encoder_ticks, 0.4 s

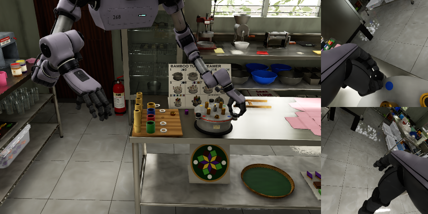R joints 11 30 122 48 -92 -12, 481 -310 413, 0 0 -100, 82 57 0, 96, tips 15 -12 123, 26 105 124, 5 106 125, -16 106 122, -40 102 103. L joints -31 32 90 -4 -31 57, 282 514 117, 0 0 -100, -86 -51 0, 21, tips 16 -29 124, 22 -66 125, 5 -64 125, -12 -41 57, -27 -38 53. Torso joints 706. Base. Camera 1295 -505 806, -79 43 -43, 48 88 0
2179,2393,3438,2594,1000,1917,96,15,-12,123,26,105,124,5,106,125,-16,106,122,-40,102,103,1694,2415,3068,2007,1696,2697,21,16,-29,124,22,-66,125,5,-64,125,-12,-41,57,-27,-38,53,706,0,0,2048

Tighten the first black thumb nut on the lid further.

2178,2392,3439,2593,1000,1917,96,15,-12,123,26,105,124,5,106,125,-16,106,122,-40,102,103,1677,2537,3081,2577,1803,1988,6,17,-58,113,21,-50,120,5,-50,119,-12,-42,56,-27,-39,52,706,0,0,2048
